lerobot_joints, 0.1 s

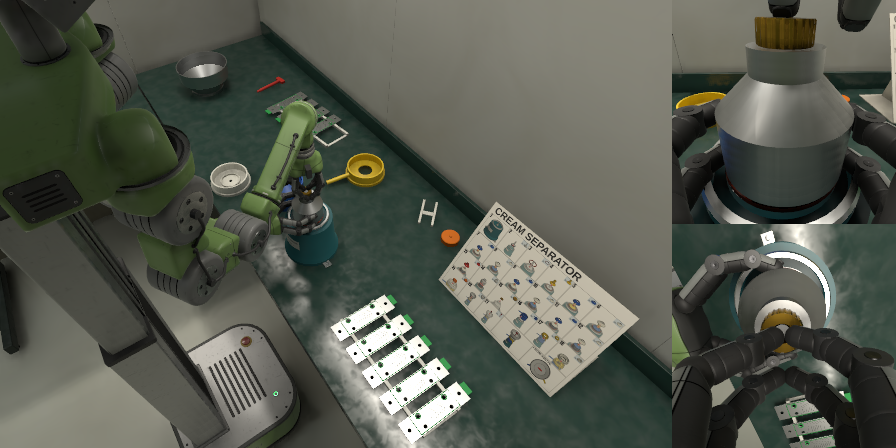R joints -31 -7 60 65 111 159 157, 443 24 1046, 1 2 -100, 96 -27 1, 0, tips 18 -7 144, 18 9 144, -18 7 147, -18 -6 147. L joints -48 -32 13 91 65 48 9, 441 40 957, 99 -13 -10, -13 -99 0, 79, tips 18 48 146, 18 -47 146, -18 -48 146, -18 48 146. Torso joints 840. Base. Camera 58 -735 1919, 34 54 -77, 83 -55 -2
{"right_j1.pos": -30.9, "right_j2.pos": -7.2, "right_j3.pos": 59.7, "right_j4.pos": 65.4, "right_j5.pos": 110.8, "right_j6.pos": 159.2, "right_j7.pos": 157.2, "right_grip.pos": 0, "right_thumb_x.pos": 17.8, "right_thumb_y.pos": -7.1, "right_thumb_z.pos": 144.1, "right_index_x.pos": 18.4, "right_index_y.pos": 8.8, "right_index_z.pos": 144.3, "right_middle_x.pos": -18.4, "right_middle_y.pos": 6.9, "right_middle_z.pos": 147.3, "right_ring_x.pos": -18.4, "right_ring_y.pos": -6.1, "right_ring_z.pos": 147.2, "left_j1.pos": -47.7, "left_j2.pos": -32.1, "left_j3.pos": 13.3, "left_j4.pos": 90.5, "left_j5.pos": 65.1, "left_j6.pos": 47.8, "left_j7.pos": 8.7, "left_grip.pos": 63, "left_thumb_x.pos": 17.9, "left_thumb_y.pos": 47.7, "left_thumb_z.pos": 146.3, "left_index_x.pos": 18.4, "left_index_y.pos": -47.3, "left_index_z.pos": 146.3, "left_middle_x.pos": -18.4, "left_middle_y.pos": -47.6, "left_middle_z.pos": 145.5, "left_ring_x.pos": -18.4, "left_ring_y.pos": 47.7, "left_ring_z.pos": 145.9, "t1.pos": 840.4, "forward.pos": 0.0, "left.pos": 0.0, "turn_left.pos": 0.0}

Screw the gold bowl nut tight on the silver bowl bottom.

{"right_j1.pos": -31.1, "right_j2.pos": -6.8, "right_j3.pos": 58.5, "right_j4.pos": 64.9, "right_j5.pos": 110.9, "right_j6.pos": 158.6, "right_j7.pos": 157.3, "right_grip.pos": 1, "right_thumb_x.pos": 18.8, "right_thumb_y.pos": -7.6, "right_thumb_z.pos": 146.6, "right_index_x.pos": 18.4, "right_index_y.pos": 9.2, "right_index_z.pos": 146.5, "right_middle_x.pos": -18.4, "right_middle_y.pos": 4.1, "right_middle_z.pos": 146.2, "right_ring_x.pos": -18.4, "right_ring_y.pos": -4.4, "right_ring_z.pos": 146.4, "left_j1.pos": -47.6, "left_j2.pos": -32.1, "left_j3.pos": 13.4, "left_j4.pos": 90.7, "left_j5.pos": 65.4, "left_j6.pos": 47.6, "left_j7.pos": 8.4, "left_grip.pos": 51, "left_thumb_x.pos": 18.0, "left_thumb_y.pos": 32.0, "left_thumb_z.pos": 145.1, "left_index_x.pos": 18.4, "left_index_y.pos": -20.7, "left_index_z.pos": 143.3, "left_middle_x.pos": -18.4, "left_middle_y.pos": -20.9, "left_middle_z.pos": 142.5, "left_ring_x.pos": -18.4, "left_ring_y.pos": 20.7, "left_ring_z.pos": 142.6, "t1.pos": 839.7, "forward.pos": 0.0, "left.pos": 0.0, "turn_left.pos": 0.0}
